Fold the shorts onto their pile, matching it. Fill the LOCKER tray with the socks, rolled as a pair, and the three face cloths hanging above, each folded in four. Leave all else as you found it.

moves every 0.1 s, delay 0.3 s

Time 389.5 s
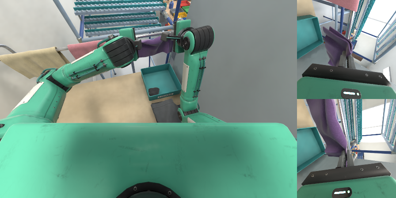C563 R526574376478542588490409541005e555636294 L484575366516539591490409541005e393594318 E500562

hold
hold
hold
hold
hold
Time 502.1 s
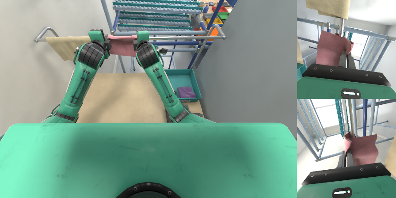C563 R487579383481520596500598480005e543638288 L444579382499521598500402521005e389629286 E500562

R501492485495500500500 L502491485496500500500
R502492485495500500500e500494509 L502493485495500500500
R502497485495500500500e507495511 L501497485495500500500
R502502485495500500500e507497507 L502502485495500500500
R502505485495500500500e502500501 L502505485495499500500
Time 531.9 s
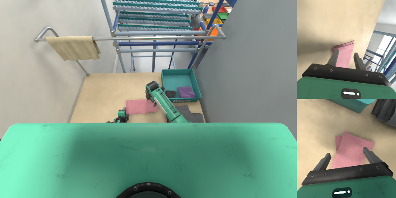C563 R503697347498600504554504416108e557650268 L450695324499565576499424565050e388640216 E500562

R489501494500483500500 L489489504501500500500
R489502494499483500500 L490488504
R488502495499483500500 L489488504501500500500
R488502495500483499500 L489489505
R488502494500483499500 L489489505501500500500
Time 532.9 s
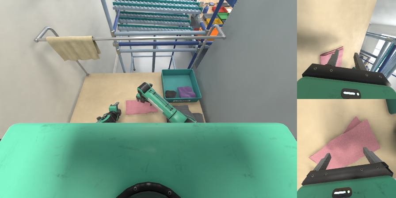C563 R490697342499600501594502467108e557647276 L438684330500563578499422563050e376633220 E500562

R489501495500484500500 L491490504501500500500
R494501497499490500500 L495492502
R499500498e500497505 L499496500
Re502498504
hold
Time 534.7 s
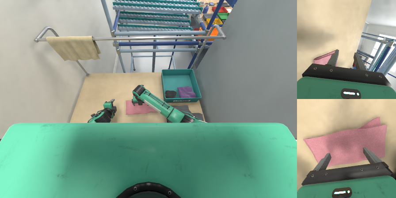C563 R483701339500600500600500504108e556645280 L431677333500562579500421562050e370629221 E500562

hold
hold
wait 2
R501502500
R501504499
R501505499
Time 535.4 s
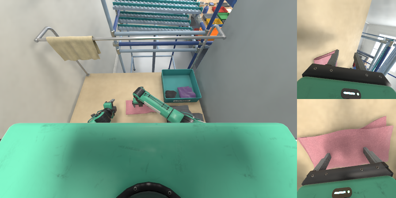C563 R483706338500600500600500507108e555645280 L431677333500562579500421562050e370629221 E500562

R501505499
R501503499
hold
hold
R501501499500500500490
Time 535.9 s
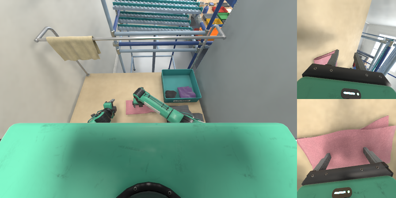C563 R483708338500600500600500507108e555645280 L431677333500562579500421562050e370629222 E500562

R501501499500500500490
R501501499500500500490
R502501499500500500490
R502501499500500500496
R502501499500500500504
hold
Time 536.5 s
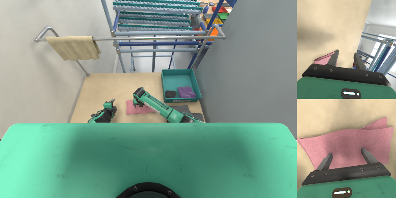C563 R483708338500600500600500507095e555645280 L431677333500562579500421562050e370629222 E500562

hold
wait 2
R501501499500500500490
R501501499500500500490
R501501499500500500490
R502501499500500500490
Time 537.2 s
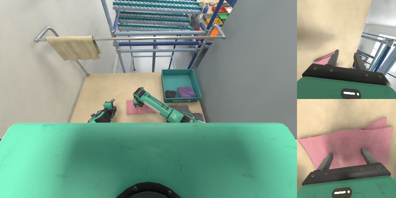C563 R483708338500600500600500507092e555645280 L431677333500562579500421562050e370629222 E500562

R502501499500500500496
R502501499500500500503
hold
hold
hold
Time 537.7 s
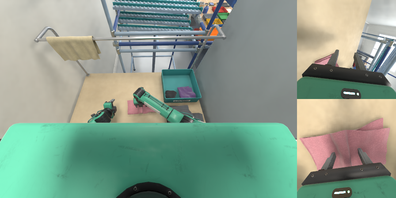C563 R483708338500600500600500507075e555645280 L431677333500562579500421562050e370629222 E500562

hold
R501501499500500500490
R501501498500500500490
R501501498500500500490
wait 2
R502501499500500500490
R502501499500500500490
hold
R501501499500500500504
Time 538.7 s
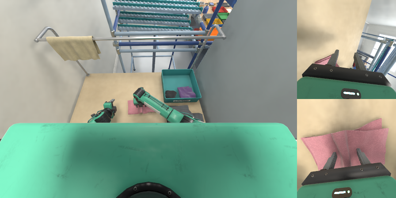C563 R483708338500600501600500507066e555645280 L431677333500562579500421562050e370629222 E500562

hold
hold
hold
hold
hold
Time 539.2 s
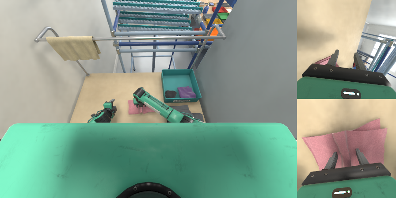C563 R483708338500600501600500508060e555645280 L431677333500562579500421562050e370629222 E500562

R502501499500500500490
R502500499500500500490
R501500499499500500490
R501500499499500500490
hold
R501500499500500500504
hold
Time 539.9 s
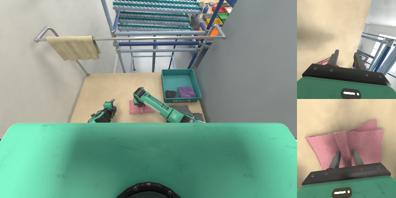C563 R483708338500600500600500508040e555645280 L431677333500562579500421562050e370629222 E500562

hold
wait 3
R502500499501501500490
hold
R502500499500500500500
hold
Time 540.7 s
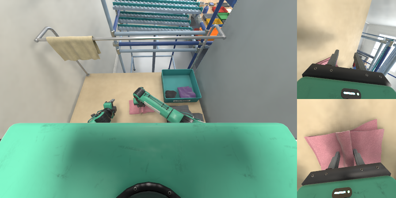C563 R483708338500600500600500508044e555645280 L431677333500562579500421562050e370629222 E500562

hold
R501500499500500500497
hold
hold
hold
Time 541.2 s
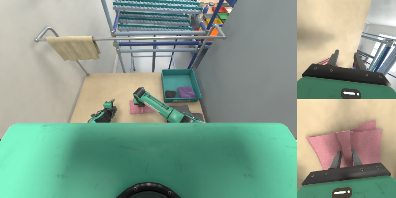C563 R483708338500600500600500507034e555645280 L431677333500562579500421562050e370629221 E500562

hold
R501500499500500500490
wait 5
R500500499500500500494
hold
R501500499500500500494
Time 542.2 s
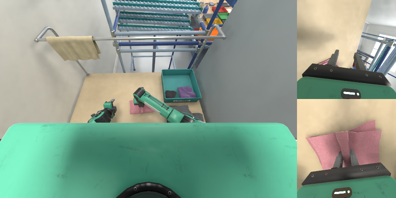C563 R483708338500600500600500507022e555645280 L431677333500562579500421562050e370629221 E500562

hold
R501500499500500500494
hold
hold
hold
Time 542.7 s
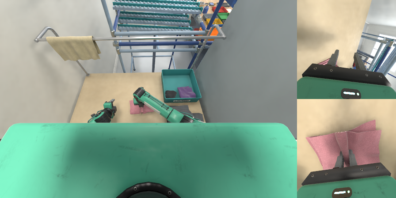C563 R483708338500600500600500507015e555645280 L431677333500562579500421562050e370629222 E500562

R501500499500500501495
R501500499500500501504
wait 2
R501494499
R501487499
R501484500
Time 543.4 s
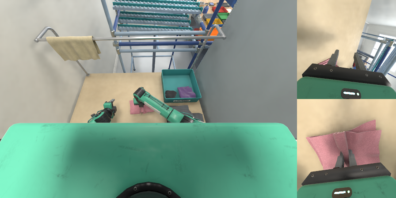C563 R483708338500600500600500507014e555645279 L431677333500562579500421562050e370629222 E500562

R501484500
R500484499
R500484499
R500483499
R501484499
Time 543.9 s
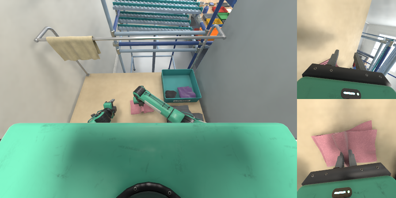C563 R483703338500600500600500507014e556645280 L431677333500562579500421562050e370629221 E500562

R501484499500501500500
R501484499500501501500
R500484499500501501500
R501485499500502501500
R501484499500502501500
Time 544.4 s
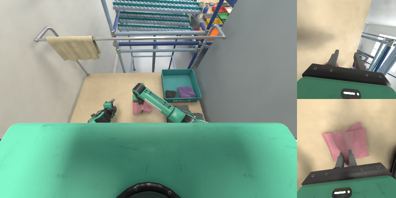C563 R483695338500600500600500507014e557644281 L431677333500562579500421562050e370629221 E500562

R501484499500502501500e502498504
R500484500500502502500
R501485500500502502500
R503485501500505503500
R505486503501508505500
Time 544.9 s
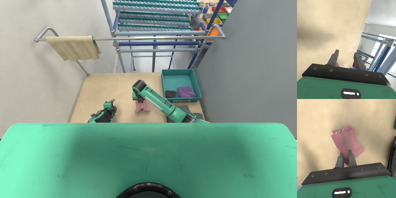C563 R483685338498600500600502504014e557644282 L431677333500562579500421562050e370629221 E500562

R506486504501510506500
R506487505501510506500
R506487505502510506500
R505486505502510506500
R505486505501510506500
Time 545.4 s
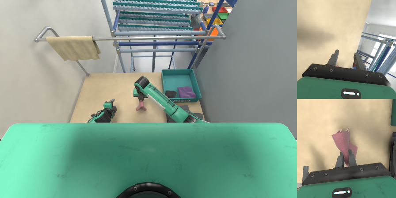C563 R484678340490600502599510492014e559645280 L431677333500562579500421562050e370629221 E500562

R505486506501509506500
R506486506502509506504
R506487505502510506500
R505487505501510507500
R505487505501509506500
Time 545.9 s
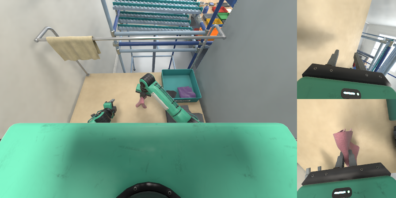C563 R487671343480598507594521475014e560646277 L431677333500562579500421562050e370629221 E500562

R503491503501506503500
hold
hold
hold
hold
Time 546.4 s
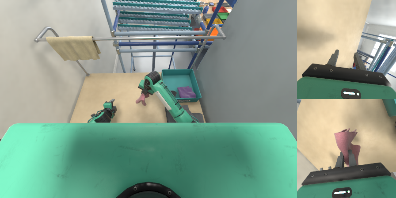C563 R489665346472595513587531461014e560648274 L431677333500562579500421562050e370629221 E500562

hold
R501499499500500501500
hold
hold
hold
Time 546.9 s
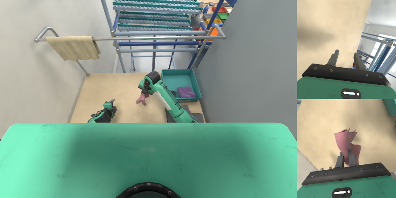C563 R489665346472595513587531461014e560648274 L431677333500562579500421562050e370629221 E500562

hold
hold
hold
hold
hold
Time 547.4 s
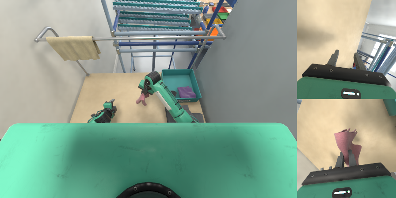C563 R489665346472595513586531461014e560648273 L431677333500562579500421562050e370629221 E500562

hold
hold
hold
hold
hold
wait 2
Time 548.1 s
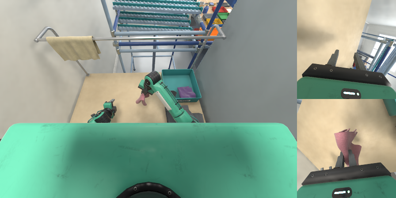C563 R489665346472595513586531461014e560648273 L431677333500562579500421562050e370629221 E500562

hold
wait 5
R507497503502505502500
R512495507504509503500
R515494508504511504500
R514494508505512504500
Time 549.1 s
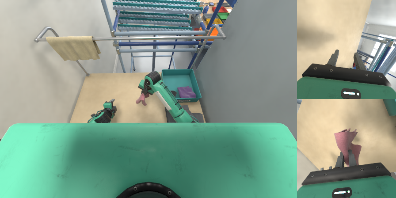C563 R489665346472595513586531461014e560648273 L431677333500562579500421562050e370629221 E500562

R514495509505512504500
R514494509505511503500
R514494509504511503500
R514494509504512504500e505502492
R514494509505512504500
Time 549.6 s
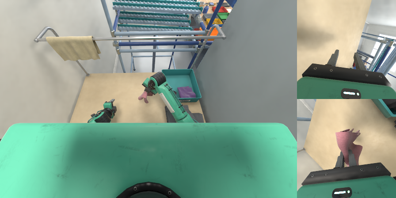C563 R495662351469591526575540447014e563650268 L431677333500562579500421562050e370629221 E500562

R514495508505511504500
R514494508505511504500
R515494509505511504500
R515495508504511504500
R515494509504512504500
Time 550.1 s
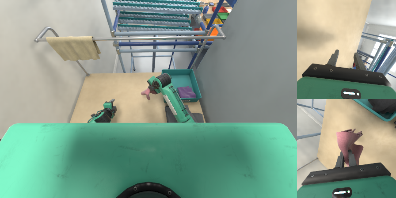C563 R502660356470587538561548437013e565651263 L431678333500562579500421562050e370629221 E500562

R515493508505512503500
R515493508505511503500
R515493508505511504500
R515494508504512504504
R515494508504512504500
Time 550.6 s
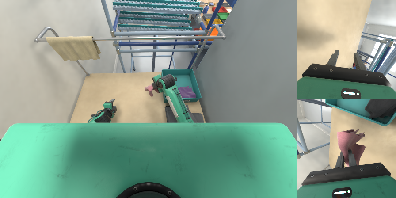C563 R509657361473582551543558430013e564652258 L431678333500562579500421562050e370629221 E500562

R515494509505511503504
R517496515505508502500e501500502
R518498522504506501500e505498510
R519499525504505501500
R519499525504504501500
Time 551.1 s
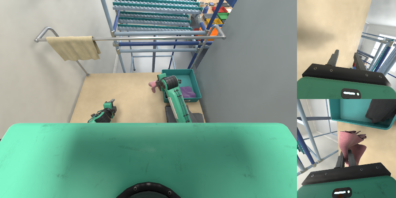C563 R518654366481575564522566428012e561653254 L431678333500562579500421562050e370629222 E500562

R519499525504504501500
R519498525504504501500
R519499525504504500500
R519499525505505500500
R519499525505505501500e505496514
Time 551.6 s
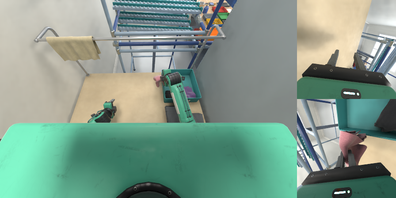C563 R527654378486570570515571431012e563652260 L431678333500562579500421562050e370629221 E500562

R519498525504504501500
R520498525504504501500
R520498525504505501500
R519499524504505500500
R518499524504504500500
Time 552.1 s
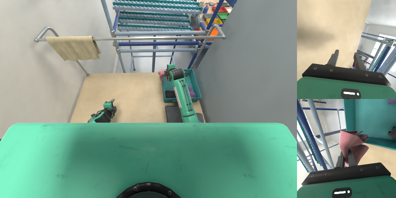C563 R538654394492565576508576436012e565650267 L431677333500562579500421562050e370629221 E500562

R519499524504504501500
R518498525504504501500e503492518
R512501528503503500500e502490521
R507503531503501500500
R504504532
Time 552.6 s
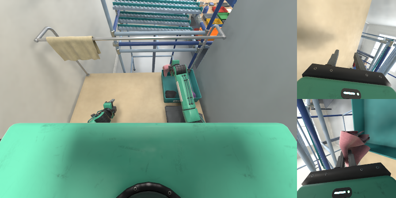C563 R548654408497559581502581441012e566647275 L431677333500562579500421562050e370629221 E500562

R503504531
R503504531501500500500
R503504530502500500500
R504504530
R503504529502500500500
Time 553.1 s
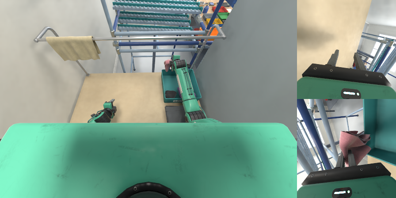C563 R552656423499556583501583444012e565640288 L431677333500562579500421562050e370629221 E500562

R502502517
R501500504
hold
hold
hold
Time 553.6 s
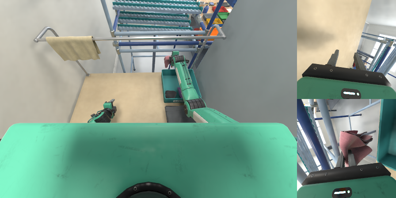C563 R553659440499554584501584446012e563631301 L431677332499562579500421562050e370629221 E500562

hold
hold
hold
hold
hold
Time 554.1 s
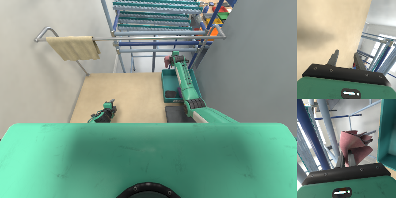C563 R553659440499554584501584446012e563631301 L431677333500562579500421562050e370629221 E500562

hold
hold
hold
hold
hold
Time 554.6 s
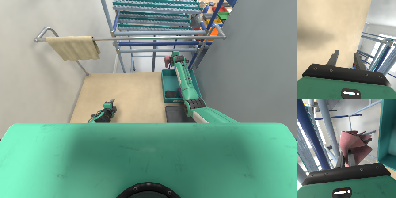C563 R553659440499554584501584446012e563631301 L431677333500562579500421562050e370629221 E500562

hold
hold
hold
hold
hold
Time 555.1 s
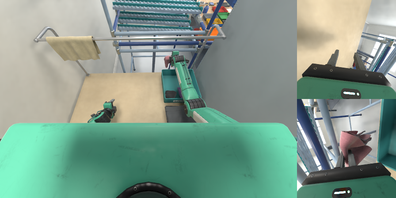C563 R553659440499554584501584446012e563631301 L431677333500562579500421562050e370629221 E500562

hold
hold
hold
hold
hold
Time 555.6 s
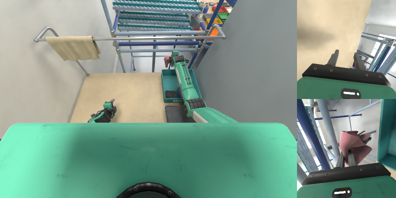C563 R553659440499554584501584446012e563631301 L431677333500562579500421562050e370629221 E500562

hold
hold
hold
hold
hold
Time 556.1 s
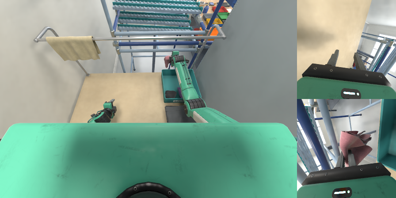C563 R553659440499554584501584446012e563631301 L431677333500562579500421562050e370629221 E500562

hold
hold
hold
hold
hold
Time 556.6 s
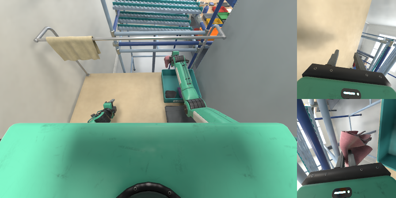C563 R553659440499554584501584446012e563631301 L431677333500562579500421562050e370629221 E500562

hold
hold
hold
hold
hold
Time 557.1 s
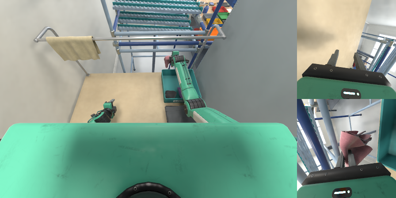C563 R553659440499554584501584446012e563631301 L431677333500562579500421562050e370629221 E500562

hold
hold
hold
hold
hold
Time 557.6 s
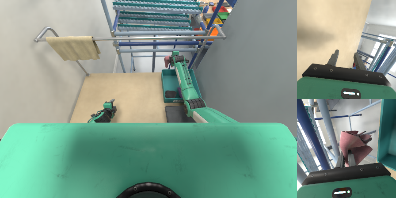C563 R553659440499554584501584446012e563631301 L431677333500562579500421562050e370629221 E500562

hold
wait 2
R500508499
R500517498499500500500e501498502
R501521497e502498502
R502521497
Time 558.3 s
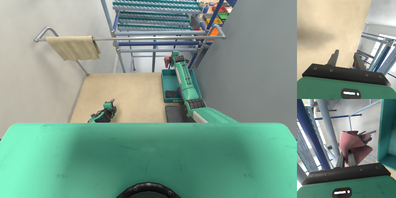C563 R553659440499554584501584446012e563631301 L431677333500562579500421562050e370629221 E500562

R501521496
R500520495499500500500
R500516491
R501511487
R501509485
